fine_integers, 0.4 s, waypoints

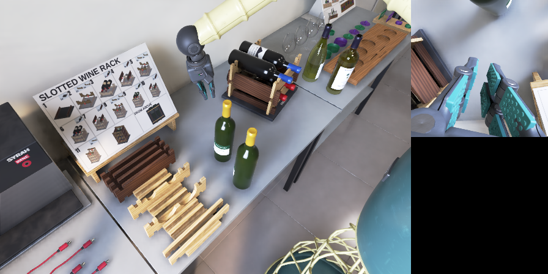R 790 -71 1049, -8 -26 -96, 63 74 -25, 16. Base. Camera 276 491 1708, 43 -46 -77, -73 -68 0
78969,-7148,104863,10505,29122,-4272,1617,0,0,0

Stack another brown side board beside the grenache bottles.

79013,7295,102657,16480,26464,-2319,1617,-1,4,-2
